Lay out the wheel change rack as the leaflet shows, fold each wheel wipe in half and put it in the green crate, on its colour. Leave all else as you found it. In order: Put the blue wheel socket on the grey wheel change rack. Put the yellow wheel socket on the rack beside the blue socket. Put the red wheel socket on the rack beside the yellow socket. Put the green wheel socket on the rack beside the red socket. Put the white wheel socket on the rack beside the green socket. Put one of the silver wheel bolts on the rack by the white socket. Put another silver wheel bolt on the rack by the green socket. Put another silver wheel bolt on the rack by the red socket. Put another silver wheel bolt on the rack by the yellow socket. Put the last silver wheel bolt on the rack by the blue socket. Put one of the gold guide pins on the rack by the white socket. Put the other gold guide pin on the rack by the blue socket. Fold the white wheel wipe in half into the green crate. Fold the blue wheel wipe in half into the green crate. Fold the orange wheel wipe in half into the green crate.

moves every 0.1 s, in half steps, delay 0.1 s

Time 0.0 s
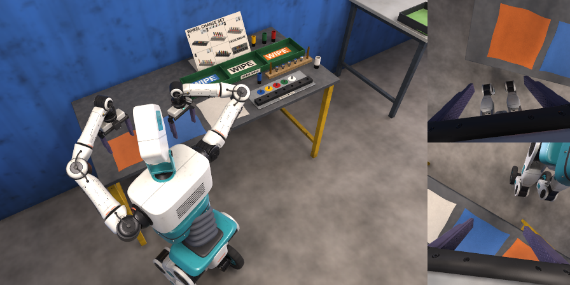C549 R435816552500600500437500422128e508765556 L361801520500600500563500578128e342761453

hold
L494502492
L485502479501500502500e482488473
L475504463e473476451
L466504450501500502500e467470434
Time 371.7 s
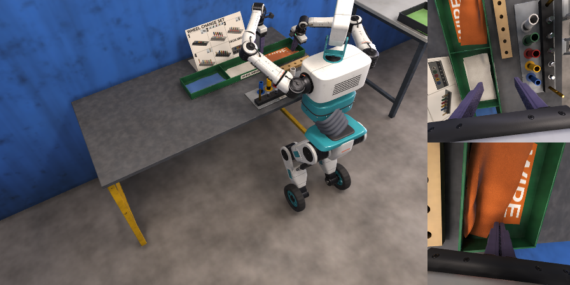C549 R609856769486595527456470585002e688786723 L541807705500600501545501411080e523760635

R503512501
R501510502
R500508504
R497508508
R496506511
R496506513
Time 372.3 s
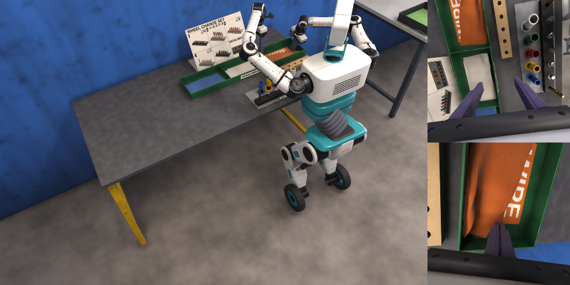C549 R609856770486595526456470585002e687786723 L541807705500600501545501411080e523760635

R496504513
R495504512
R495502512
R496502511
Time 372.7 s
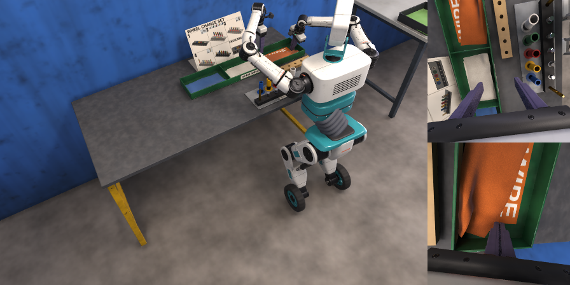C549 R608856772487596526456470585002e685786723 L541807705500600501545501411080e523760635

R496502509
R496502509
hold
hold
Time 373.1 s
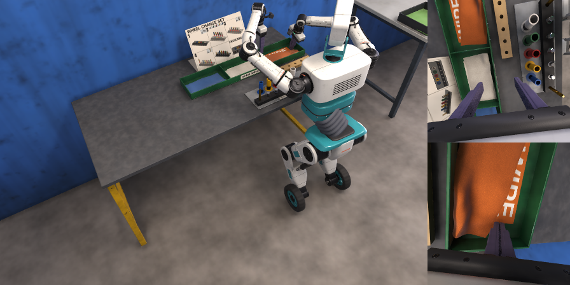C549 R607856774487596526456470585002e683787723 L541807705500600501545501411080e523760635

hold
R501498502
R503490501500502500500
R505484497
R509482491503502501500
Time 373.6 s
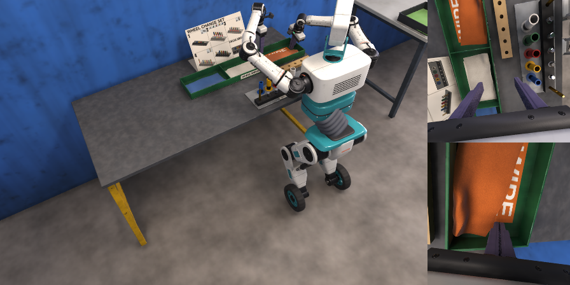C549 R607855774487595527457470585002e683786723 L541807705500600501545501411080e523760635

R515488486
R518500482
R513510487
R505516493
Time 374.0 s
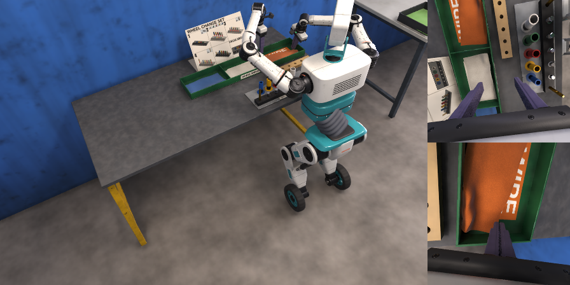C549 R610854771487595528458469585002e688785723 L541807705500600501545501411080e523760635

R501516497
R500512500
R500506500
hold
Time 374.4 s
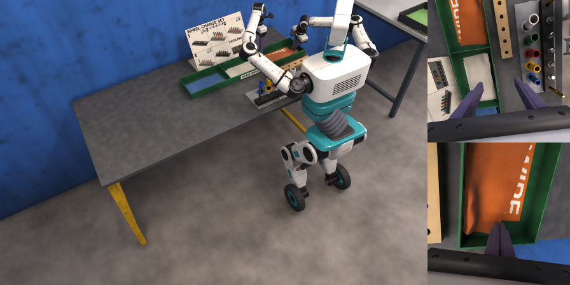C549 R611856770487595528458469585002e689786723 L541807705500600501545501411080e523760635

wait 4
R501502497
R502504495
R504504491
R505504488
R505506488
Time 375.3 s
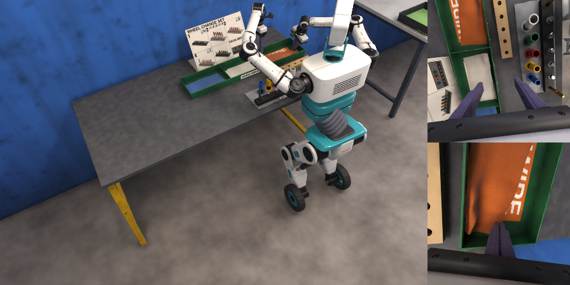C549 R611856769486595528458469585002e690786723 L541807705500600501545501411080e523760635

R507506487
R506506486
R506508486
R506508486
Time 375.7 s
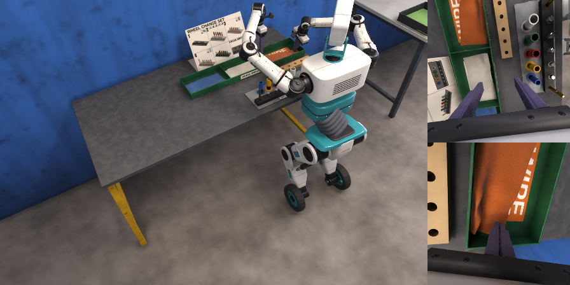C549 R612856767486595529458468585001e692786723 L541807705500600501545501411080e523760635

R506508486
R508508485
R508508485
R505510488
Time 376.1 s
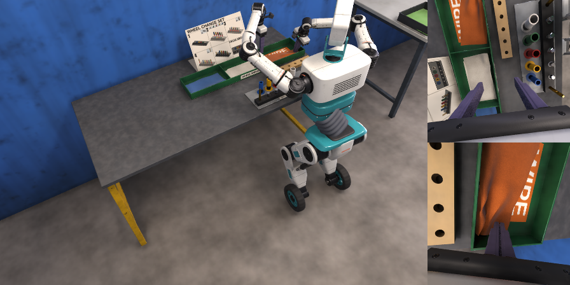C549 R613856765486595529458468585001e694785723 L541807705500600501545501411080e523760635

R504510491
hold
R504510494
hold
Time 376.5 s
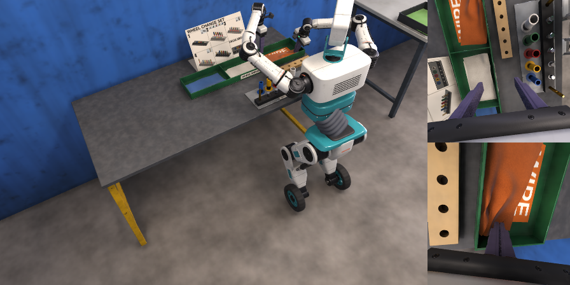C549 R614856763486595529458468585001e695785723 L541807705500600501545501411080e523760635

hold
R501504497
R500498500496498497500
R498490505
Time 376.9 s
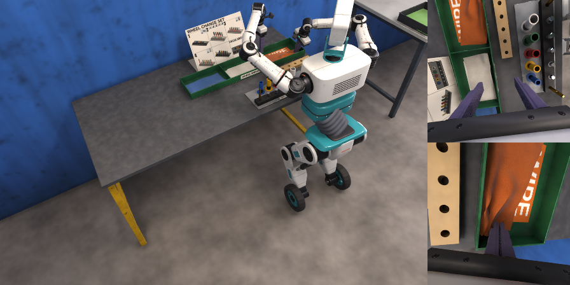C549 R614856763486595528458469585002e695785723 L541807705500600501545501411080e523760635

R494484514497498499500
R489488526
R486498534
R487508531
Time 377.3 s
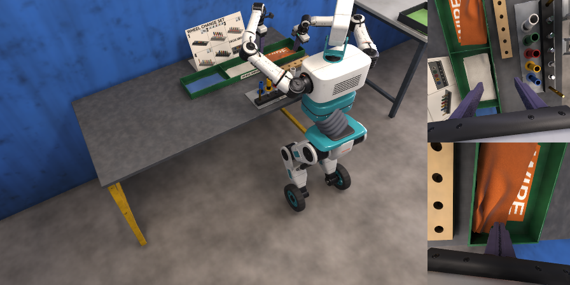C549 R612854767487596526456471585002e692785723 L541807705500600501545501411080e523760635

R489510526
R494512514
R498514505
R500514500
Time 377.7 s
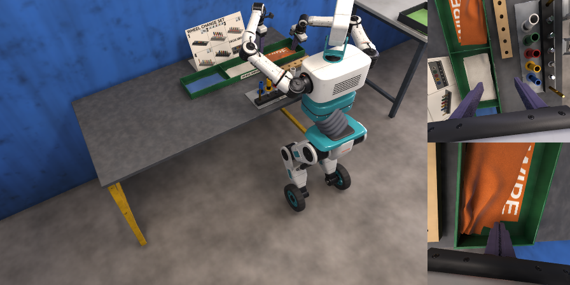C549 R610856772487596526456471585002e687786723 L541807705500600501545501411080e523760635

R502512499
hold
hold
R500512500
R499510503
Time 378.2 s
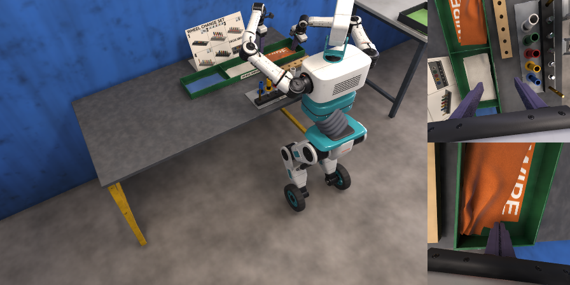C549 R610857772486595527456470585002e688787723 L541807705500600501545501411080e523760635

hold
R498508505
R496508509
R496506511
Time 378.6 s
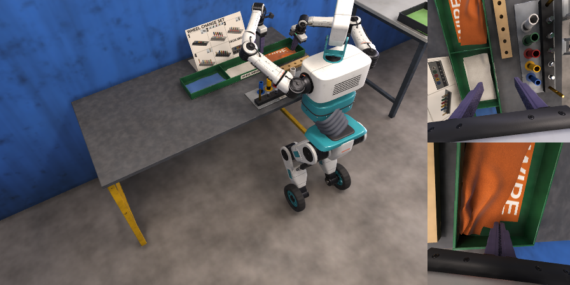C549 R610857772487596526456471585002e687787723 L541807705500600501545501411080e523760635

R496506509
R497504508
R498504505
hold
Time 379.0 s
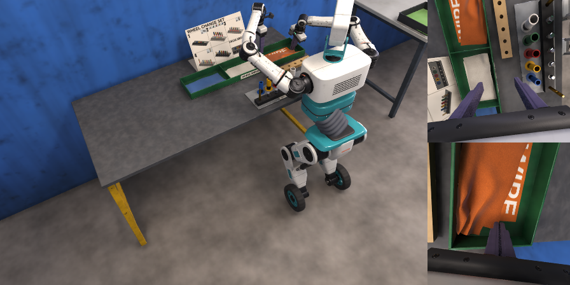C549 R609857773487596526456471585002e686787723 L541807705500600501545501411080e523760635

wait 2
R498506505
R497506508
R497504508
R496504511
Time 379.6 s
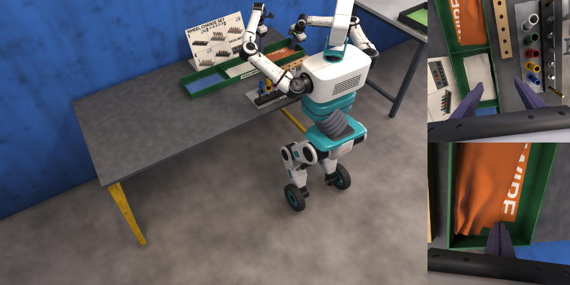C549 R609857774487596526456471585002e685787723 L541806705500600501545501411080e523760635

R495504512
R495504512
R495504512
R495504512
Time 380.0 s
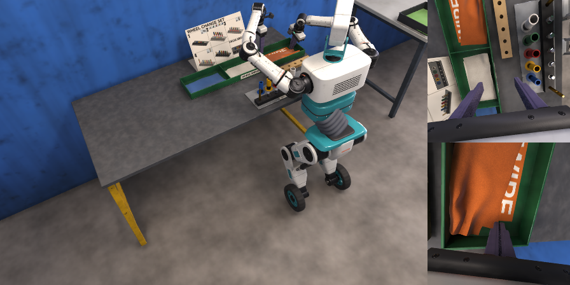C549 R608857776487596526456471585002e683788723 L541807705500600501545501411080e523760635

R495502512
R493502513
R493502513
R495502512
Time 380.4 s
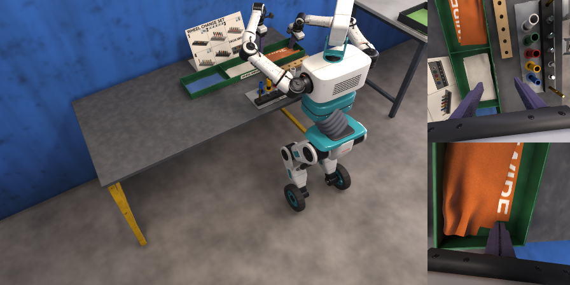C549 R606857778487596526456471585002e680788723 L541807705500600501545501411080e523760635

R496502511
R494504510
R494504510
R495502512
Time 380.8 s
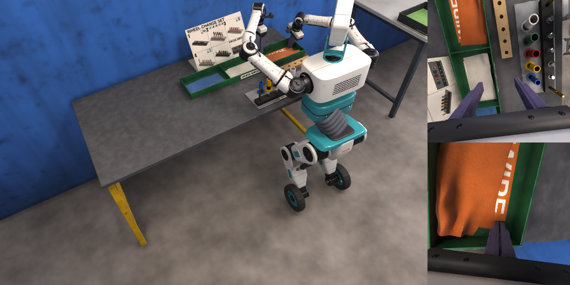C549 R605857780487596526456471585002e678788723 L541807705500600501545501411080e523760635

R495502512
R495504512
R495504512
R496502511
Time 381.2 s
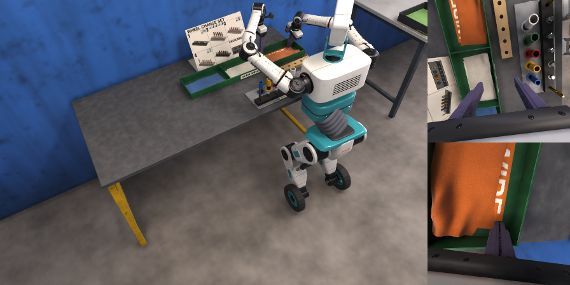C549 R604857783487596526456471585002e675789722 L541807705500600501545501411080e523760635

R496502509
R497504508
hold
hold
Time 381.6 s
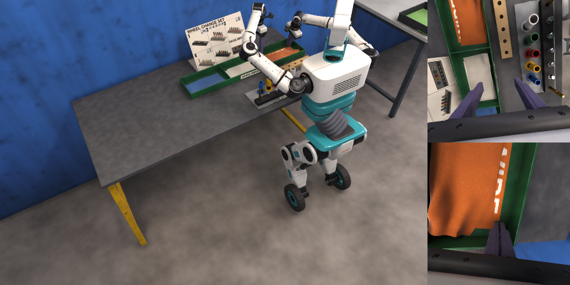C549 R604857784487596526456471585002e673789722 L541807705500600501545501411080e523760635

hold
R499502503
R500496500
R501488497503502501500
R503478492
R503476485503502501500
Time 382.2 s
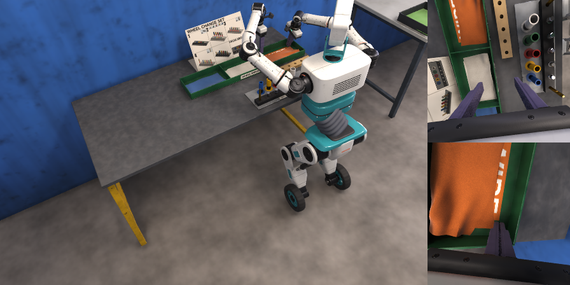C549 R604855784487595527457470585002e674789722 L541807705500600500545501411080e523760635

R507482474
R513492464
R513498460
R512500462
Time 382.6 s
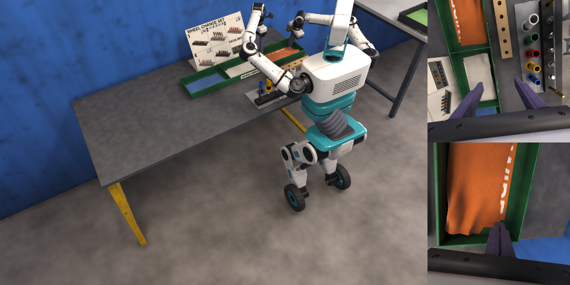C549 R606852777487595528458469585002e680786723 L541807705500600501545501411080e523760635

R511508468
R508516476
R506520486
R504520496
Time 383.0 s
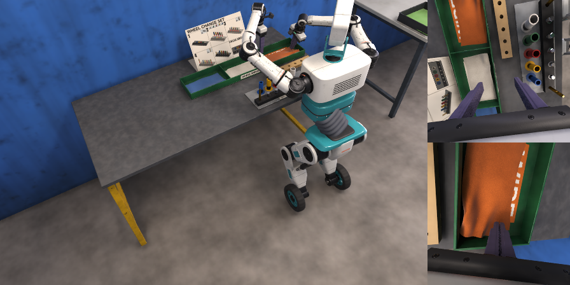C549 R608854771486595528458469585002e686785723 L541807705500600501545501411080e523760635

R502516499
R499510498
hold
hold
hold
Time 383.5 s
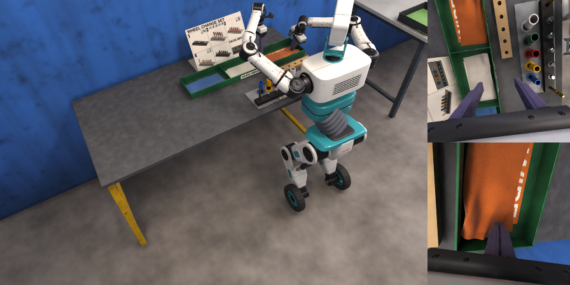C549 R608856771487595528458469585002e687787723 L541807705500600501545501411080e523760635

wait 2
R498506501
R495506503
R491504505
R490504507
R490502507
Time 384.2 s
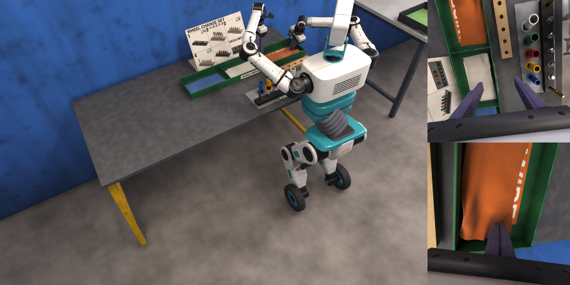C549 R607856771487595528458469585002e686787723 L541807705500600501545501411080e523760635

R490502507
R489502510
R489502510
R489502510
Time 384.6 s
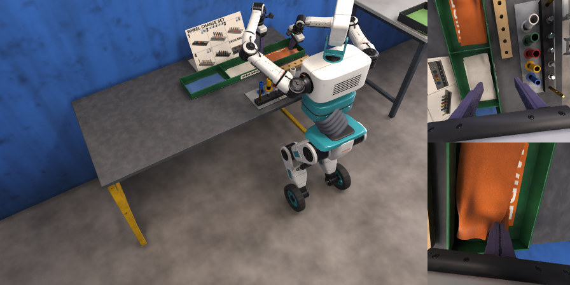C549 R605856773487595528458469585002e683787723 L541807705500600501545501411080e523760635

R490500507
R490500507
R488500508
R488500508
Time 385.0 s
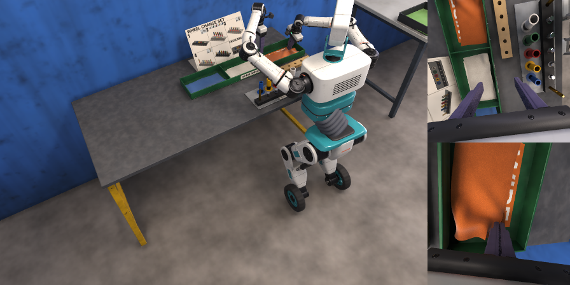C549 R603856775487595528458469585002e680788723 L541807705500600501545501411080e523760635

R491500509
R491500509
R491500509
R492502506
